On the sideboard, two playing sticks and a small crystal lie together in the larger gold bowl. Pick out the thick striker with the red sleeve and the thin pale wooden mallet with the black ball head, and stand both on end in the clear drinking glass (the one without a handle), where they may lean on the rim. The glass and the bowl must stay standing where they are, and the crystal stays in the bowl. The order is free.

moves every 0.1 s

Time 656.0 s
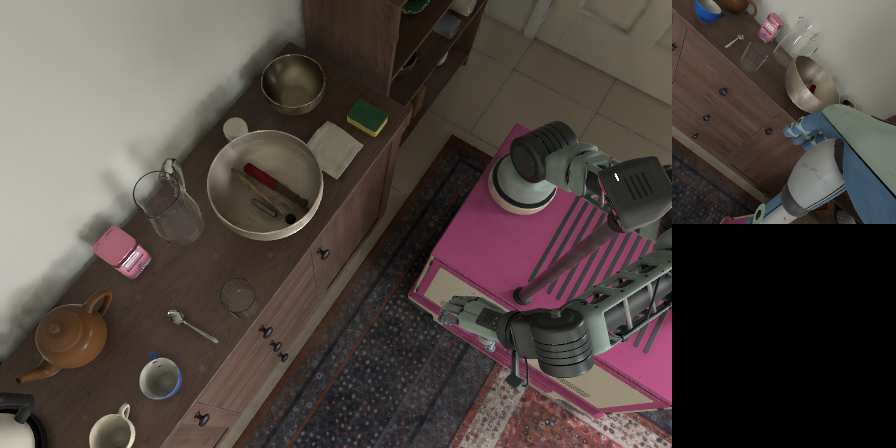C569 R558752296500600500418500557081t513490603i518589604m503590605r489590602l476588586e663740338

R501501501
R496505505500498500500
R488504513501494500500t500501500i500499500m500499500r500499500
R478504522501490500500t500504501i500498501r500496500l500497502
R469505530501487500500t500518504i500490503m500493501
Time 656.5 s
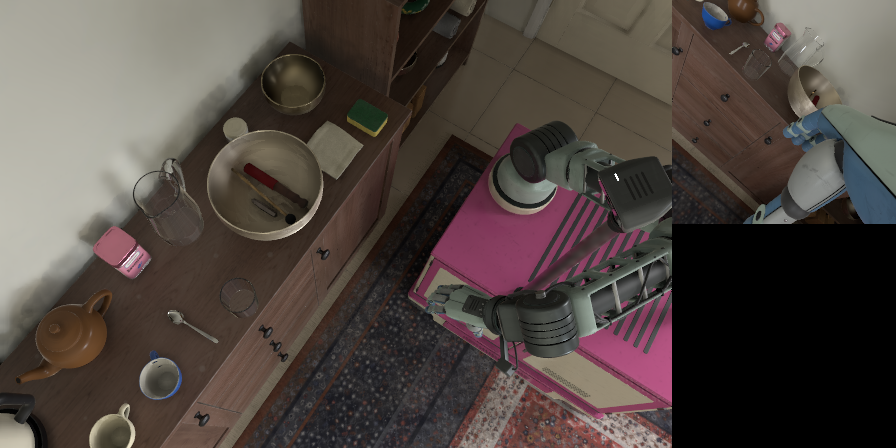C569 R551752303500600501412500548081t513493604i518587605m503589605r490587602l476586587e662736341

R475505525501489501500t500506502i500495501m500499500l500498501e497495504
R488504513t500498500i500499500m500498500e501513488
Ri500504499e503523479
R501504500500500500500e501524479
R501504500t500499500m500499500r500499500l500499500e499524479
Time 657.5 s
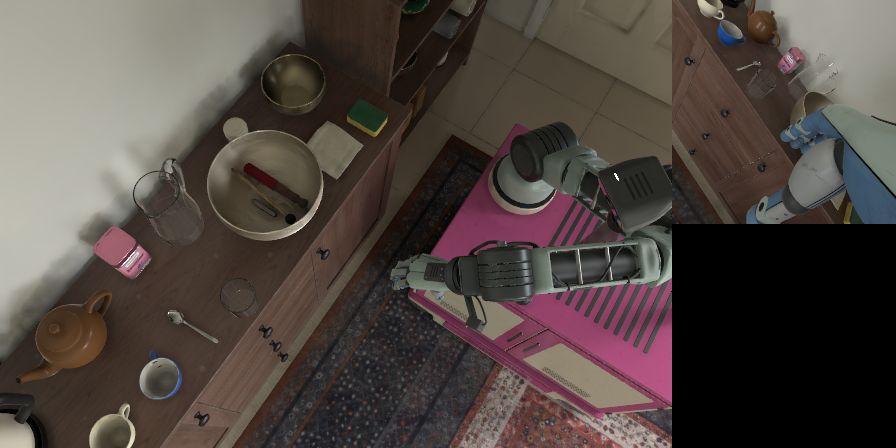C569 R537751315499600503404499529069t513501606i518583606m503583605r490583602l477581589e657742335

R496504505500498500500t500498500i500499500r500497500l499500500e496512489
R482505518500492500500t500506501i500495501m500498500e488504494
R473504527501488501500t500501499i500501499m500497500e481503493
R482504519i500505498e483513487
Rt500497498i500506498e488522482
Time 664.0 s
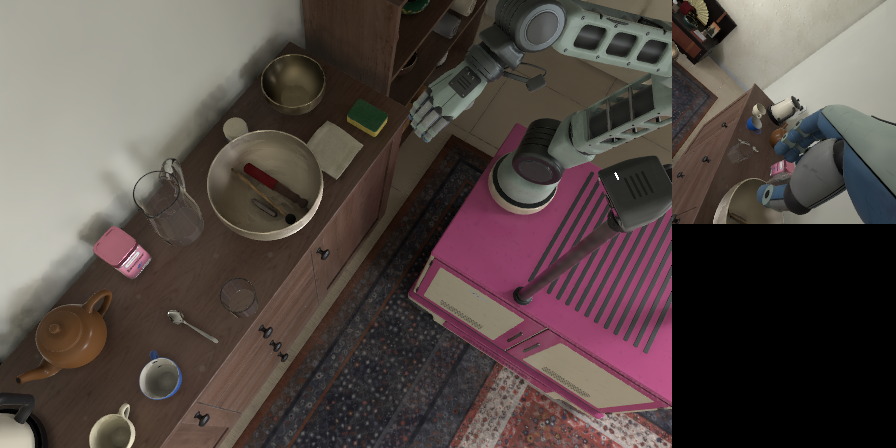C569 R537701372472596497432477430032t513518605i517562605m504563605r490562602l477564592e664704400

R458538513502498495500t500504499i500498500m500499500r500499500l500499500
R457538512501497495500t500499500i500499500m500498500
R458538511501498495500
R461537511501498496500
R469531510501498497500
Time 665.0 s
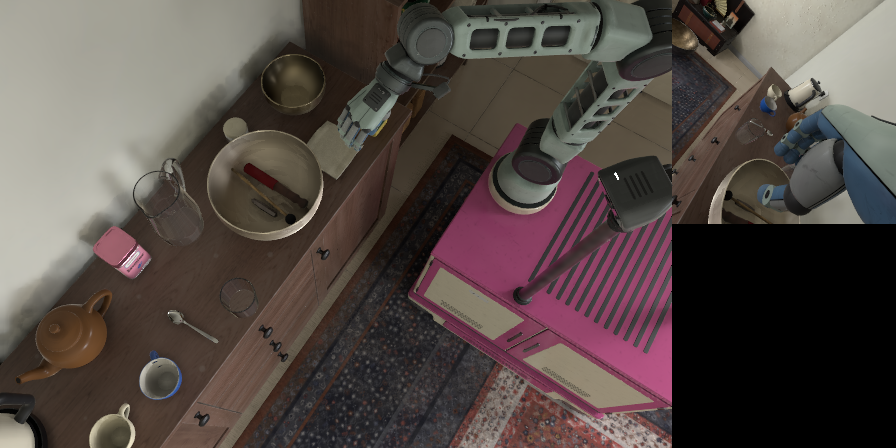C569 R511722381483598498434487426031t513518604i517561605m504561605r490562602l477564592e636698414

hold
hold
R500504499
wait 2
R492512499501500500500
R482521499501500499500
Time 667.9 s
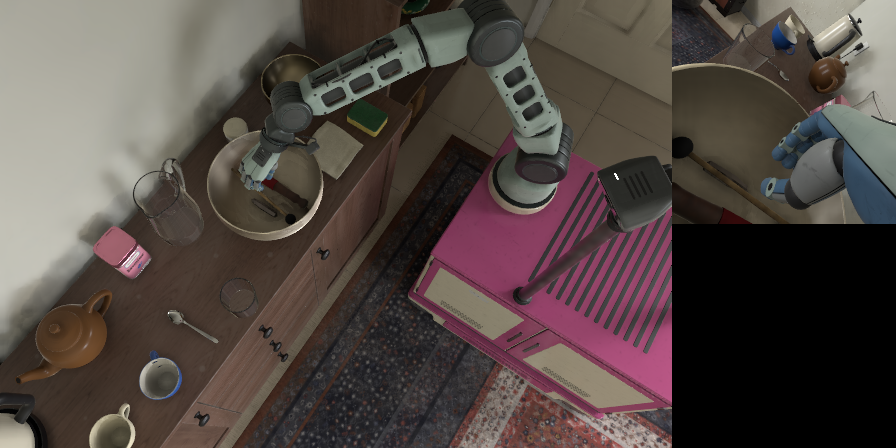C569 R456783388491599507435500424019t513524604i517555605m504555605r490555602l476557592e573715436

R501497500
R501498500
hold
hold
hold
R498511501503499499500
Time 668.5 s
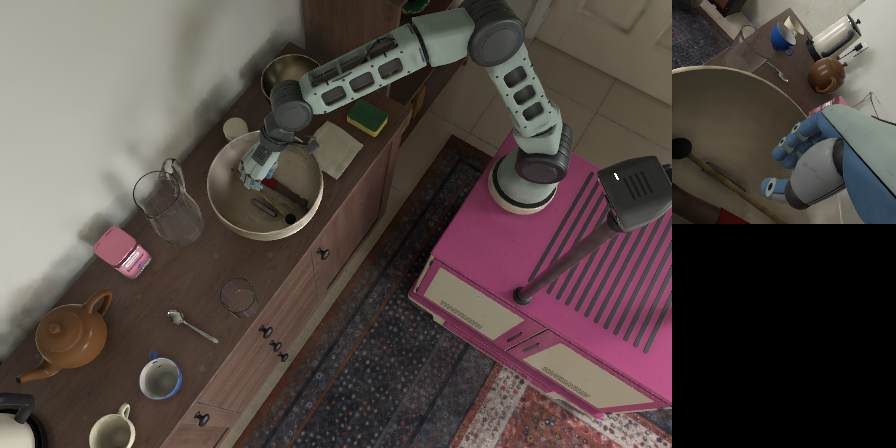C569 R456782388491599507435500424019t513524604i517555605m504555605r490555602l476557592e573715436

R494523502506497497500
R491534501508496496500
R490538501509496496500
R492537503507497497500
R494533506504498498500
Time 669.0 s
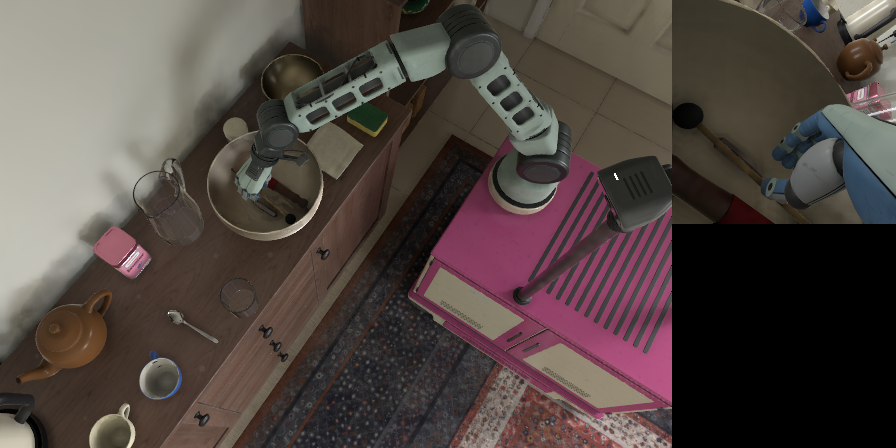C569 R451799390497598520440514421019t513524604i517555605m504555605r490555602l476557592e562722434

R498523506502499500500
R501515503
R502508501
hold
hold
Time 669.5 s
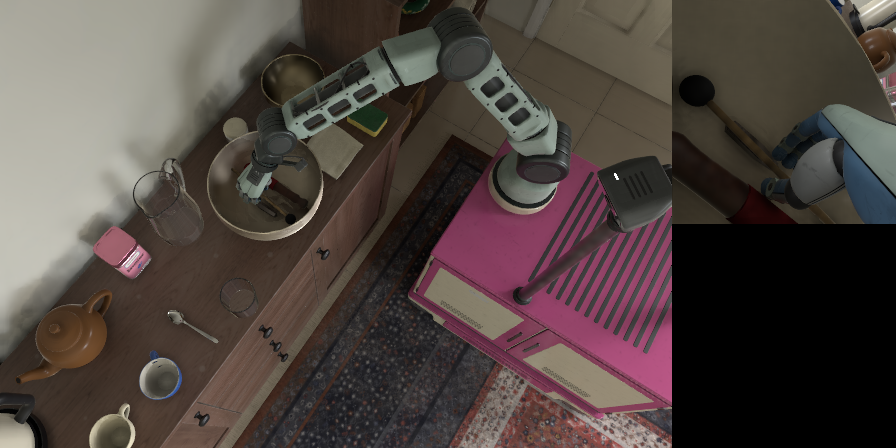C569 R451807392497598522441515421019t513524604i517555605m504555605r490555602l476557592e560724434

hold
R501501500
R500502500
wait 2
Rt500504500i500495500m500497500r500496500l501495500
Rt500505500m500496501r500495500l501494500
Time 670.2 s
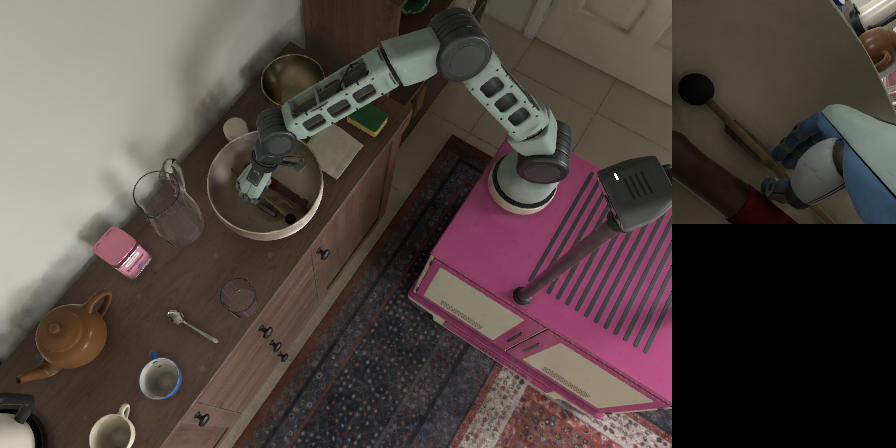C569 R451807392497598522441515421017t513525605i517554606m504554605r490554602l477556592e559724434

Rt500505500i500494500r500495500l500494500
Rt500505500i500494500m500495500r500495500l500494500
Rt500505500i500494500m500494500r500495500l500494500
Rt500503500m500494500r500495500l500494500
R501499499t500499500i500499499m500494500r500495500
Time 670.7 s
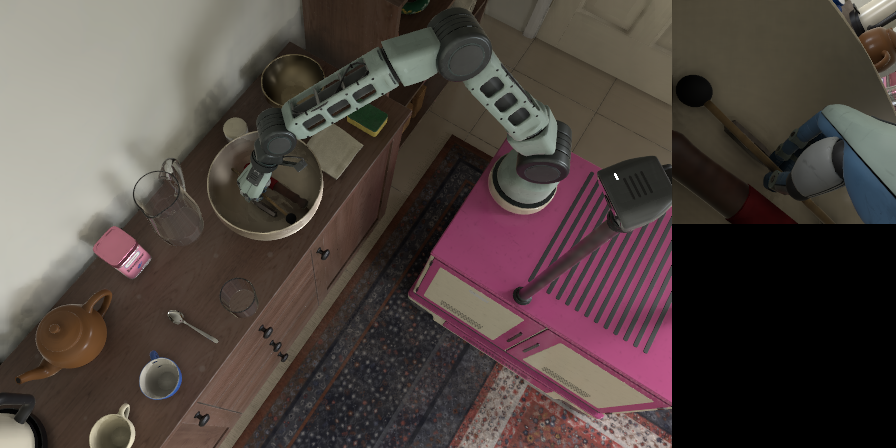C569 R451807392497598521441515421005t513530605i518547606m504547606r490546602l477546592e559724434

R501492500t500505499i500495499m500499499r500494500l500495500
R500484501t501511497i500494498
R501482501t501516495i500492498m500500499
R501485500i499491496m500498498r500498499
R501491499r500497498
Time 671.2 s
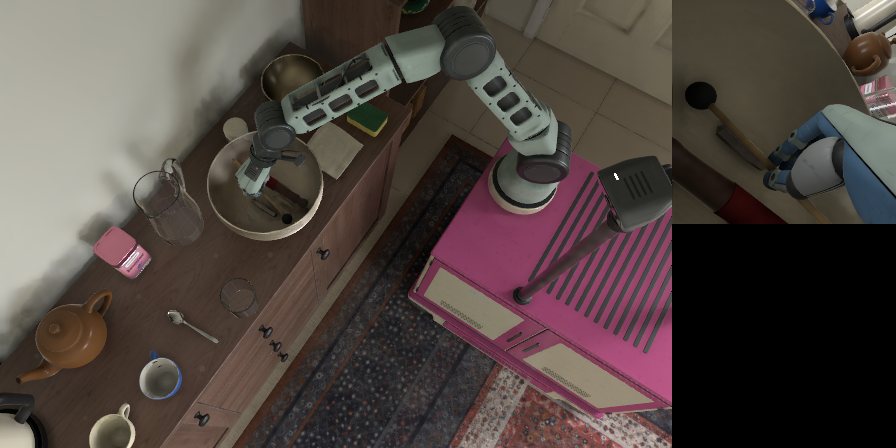C569 R451800392497598521441515421003t513531605i518547607m504546605r489542603l476541592e561723434

R501497499i499490496
Rm500498500
Rm500499500
R501498500
R501489500502499502500
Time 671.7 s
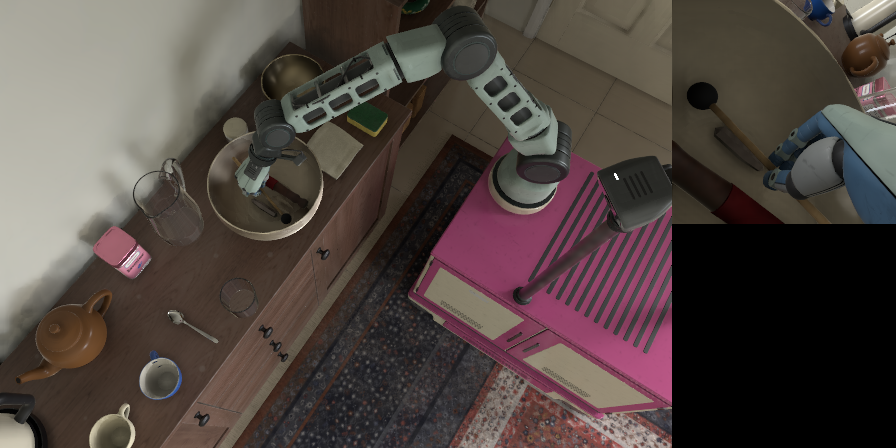C569 R451799392497598522441515421003t514531605i518547606m504545605r489541602l477541592e561723434

R502477499504498504500
R504465496506498507500
R505456494508498509500
R504452490510497510500
R503451487511496511500t499513495
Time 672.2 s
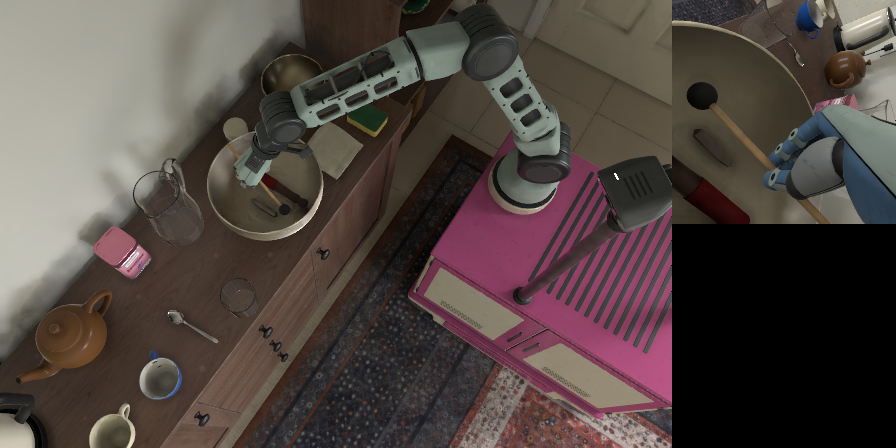C569 R451780390483593533442518421003t514531605i518547606m504545605r489541602l477541592e570716428

R502453480511496512500
R500457474512496513500
R496467468513496513500
R492476464512496513500
R491486460512496513500
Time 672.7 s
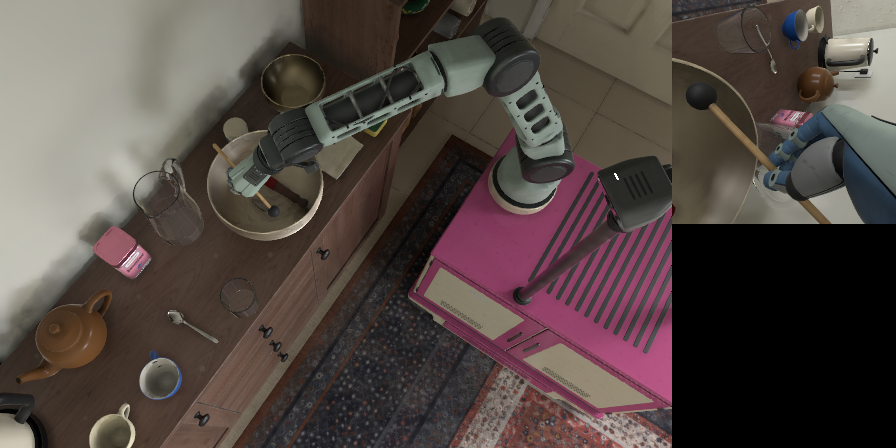C569 R448759376460577550444522421003t513530605i518547606m504545605r489542602l477541592e576713416

R491493456512496514500
R491497453513496514500
R490498453513496513500
R491499451512496513500
R492500451512496513500
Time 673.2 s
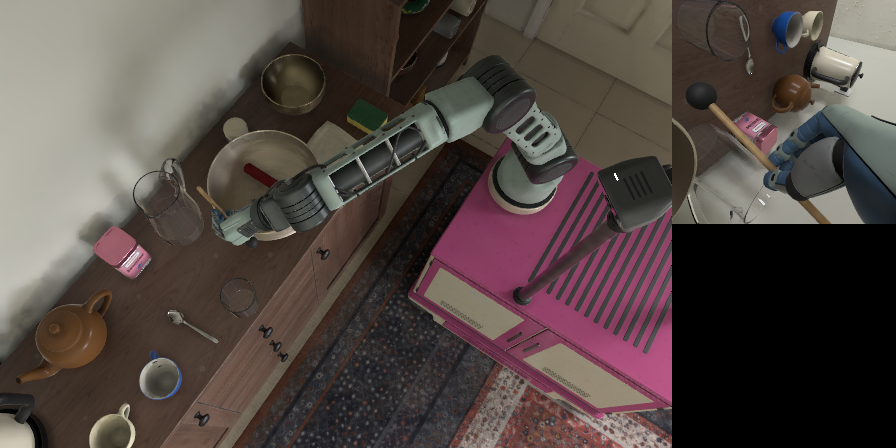C569 R442756351440552561443527422003t513530605i518547606m504545605r489542602l477541592e572718397

R493502450512495514500
R493507452512496513500
R494514456511496512500
R496522462509497510500
R500524471507498507500
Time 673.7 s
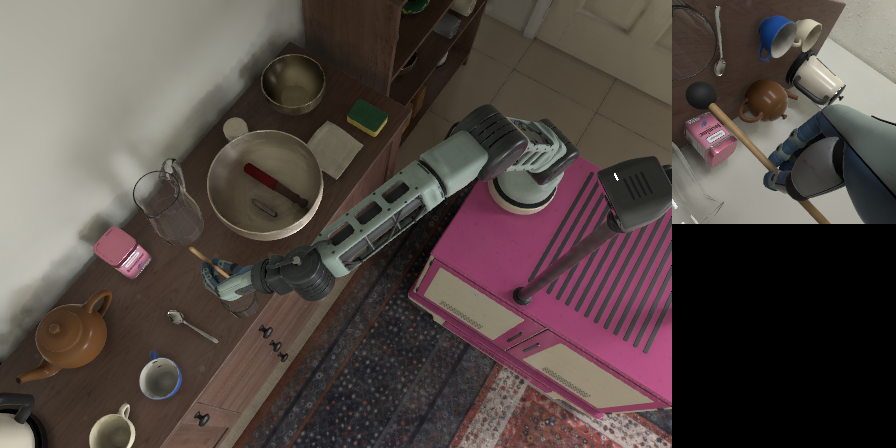C569 R437760327427524564443530424003t513530605i518547606m504545605r489542602l477541592e569728378

R502518482504499505500t498513495r501497499
R503510492
hold
R501500501500499500500
R501500501
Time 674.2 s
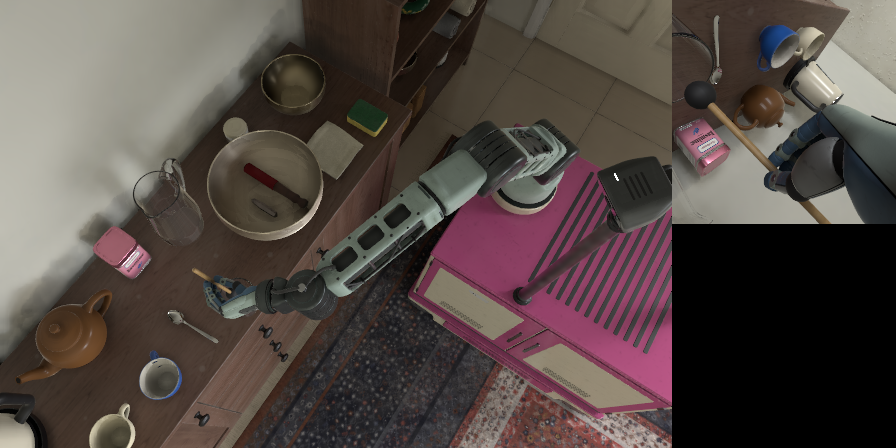C569 R437764322425518564443531424003t513530605i518547606m504545605r489542603l477541592e569730373

R502500500500500500500
R502500500
R501501500
R500509501
R500518500500500499500
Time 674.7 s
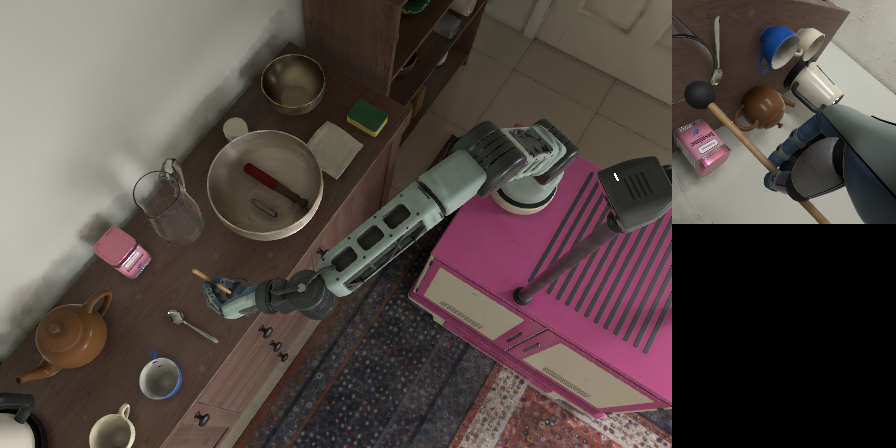C569 R437766322425519564443531424003t513530605i518547606m504545605r489542603l477541592e569731373

R499525500500501499500
R498529500500501499500
R497531499501501498500
R497528499501501498500m500499500r501496498
R498521499500500498500
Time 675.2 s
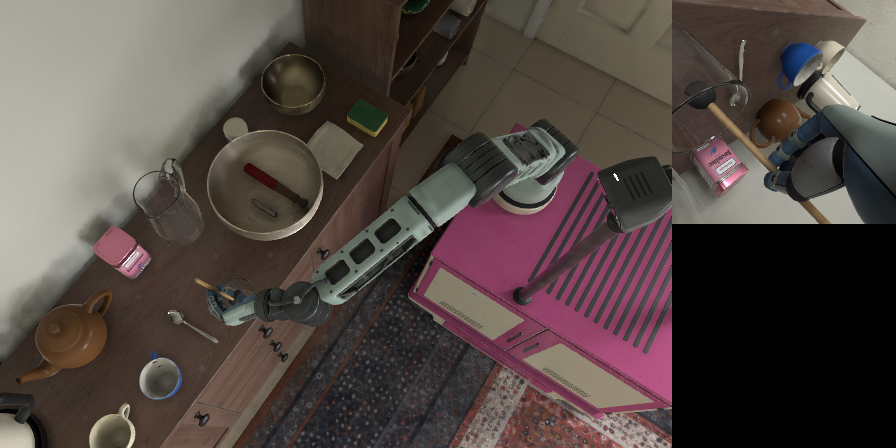C569 R435781321427520565442533425003t513530605i518547606m504545605r489542603l477541592e566736369

R499516499500500498500
R499512499500500498500
R500511499500500498500
R501506500
R501502500
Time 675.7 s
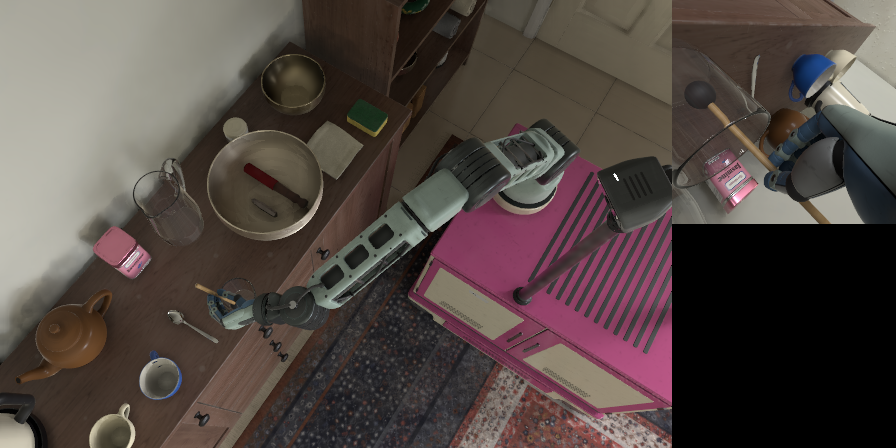C569 R434788321428523565444535425003t513530605i518547606m504545605r490542603l477541592e564738368

hold
hold
Rt499510497i499493498r500497499
Rt500503499i500498499m500499500r500499500
Rt500499500i500501500m500501500r500501500l500501500
Rt500498500i500502500m500503500r500503500l500503500
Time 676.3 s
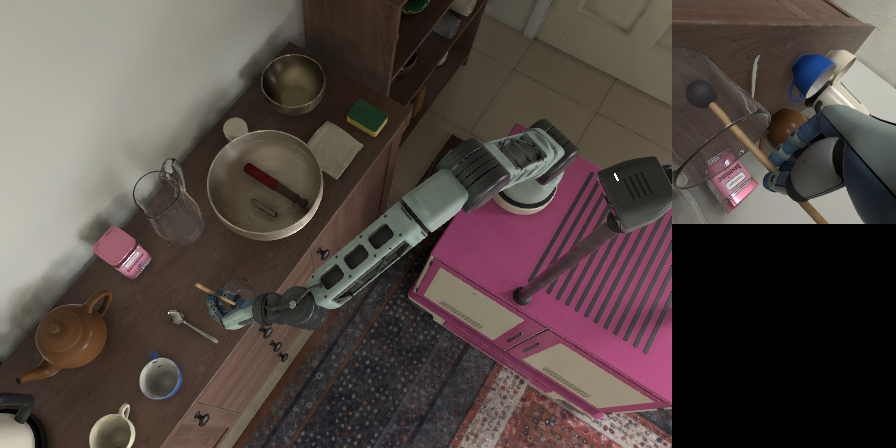C569 R434788321428523565444535425005t513529605i518548606m504545605r489542603l477541592e564738368

Rt500497500i500503500m500504500l499504500
Rt500496500i500504500m500505500r500505500l500504500
Rt500490499i500512499m500512500r501513500l500518500
Rt500490499i500512499m500512500r500517500
Rt500493500i500508499l501512500
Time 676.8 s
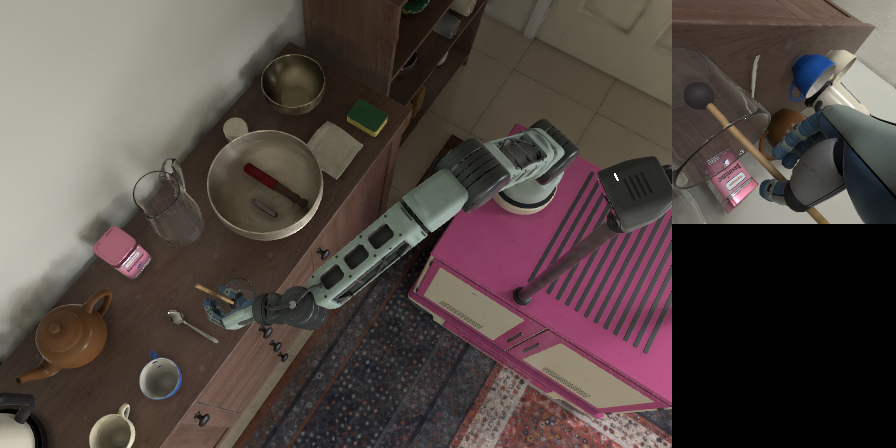C569 R434788321428523565444535425026t513520604i518559606m504558605r490555603l476557592e564738368

Rl501506499
Rr500502499
hold
R503499499l500501500
R510495493500500499500
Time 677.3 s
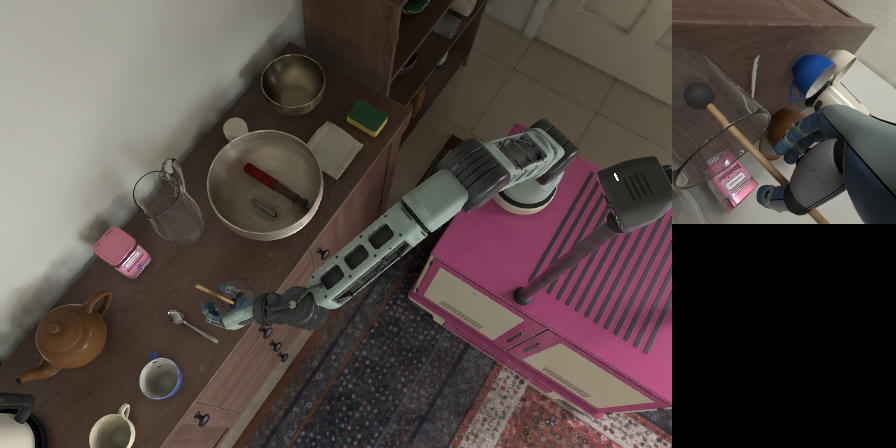C569 R435788320428523565444535425032t513517605i518561605m504561605r489562602l477563592e564738368

R518489489498501498500
R522478498494502495500
R521469513490502491500
R516467531487502489500
R510471542486503488500t500496500i500504500m500504500r500504500l500504500
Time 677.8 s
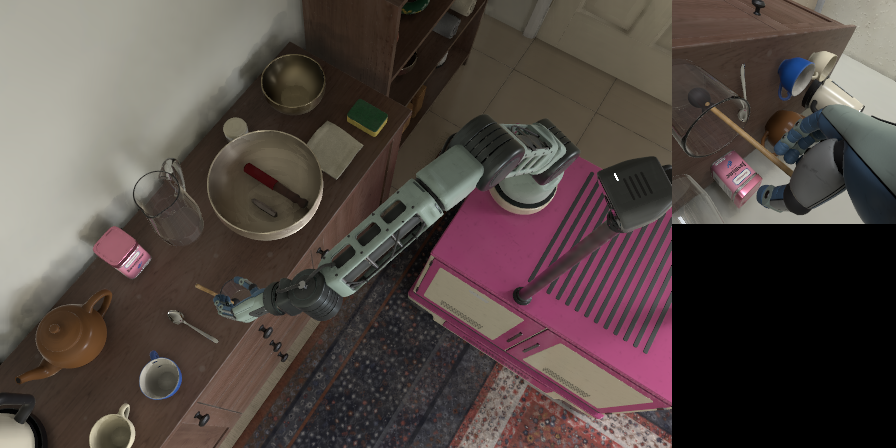C569 R444776324433540563446532422032t513517605i518561605m504561605r489562602l477564592e569728378

R507472547486503487500m500505500
R507473547486503487500
R506475547485503488500
R505479547485503488500l500501500
R507490546486503487500
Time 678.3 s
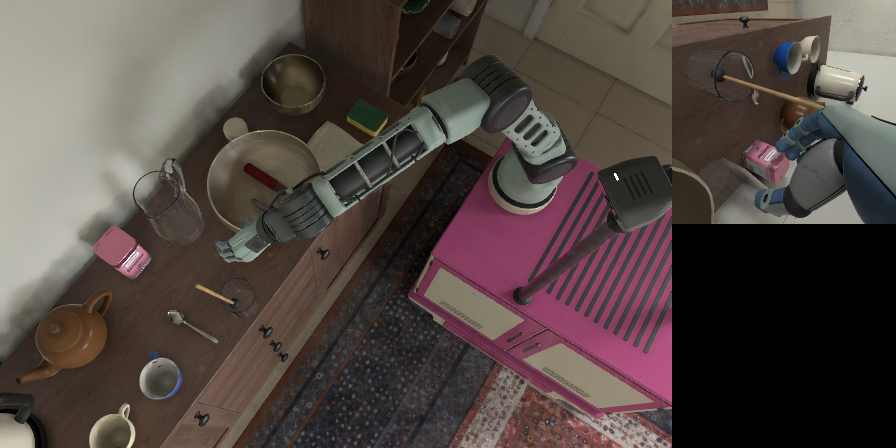C569 R448763349449569551448523418040t513513605i518565605m503566605r489566602l477568592e572717402

R508496546486503487500
R507504545486503488500
R506509544486503488500
R506514543486503488500
R505521546486503487500
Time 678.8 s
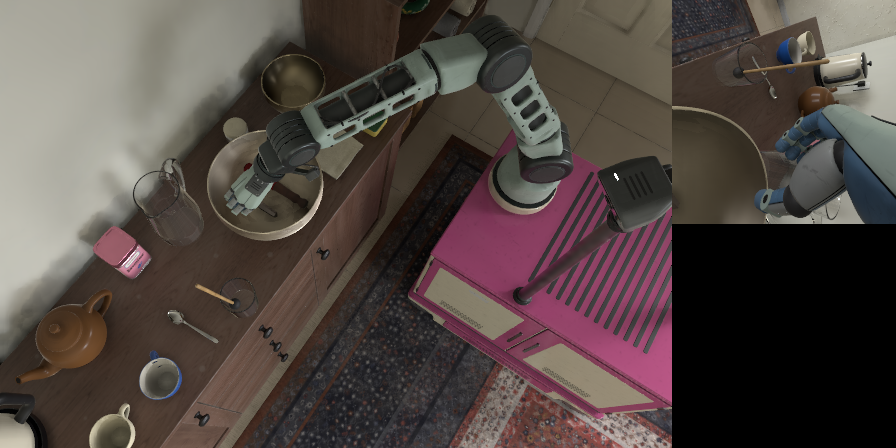C569 R452766372470590532447513416040t513513605i518565605m503566605r489566602l477568592e573714422

R505526546486503487500
R506530545485503487500
R505532541486503488500e492510541
R503535538487503489500e489514539
R503537528489502491500e489514530
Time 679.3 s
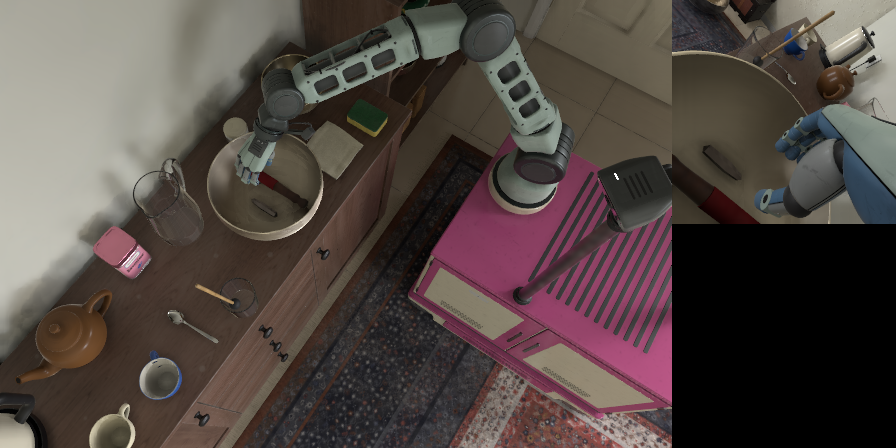C569 R455782395493599508444503417040t513513605i518565605m503566605r489566602l477568592e569719443

R503537518492501493500
R502531509495501495500
R501523503
R501512500
R501504500500500500500
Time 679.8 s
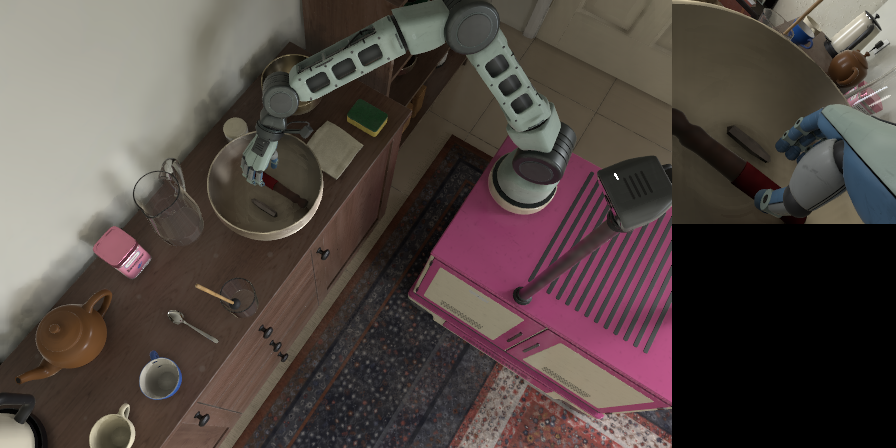C569 R456797400500600500443500418040t513513605i518565605m503566605r489566602l477568592e565723450

hold
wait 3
R500501499
hold
hold
hold
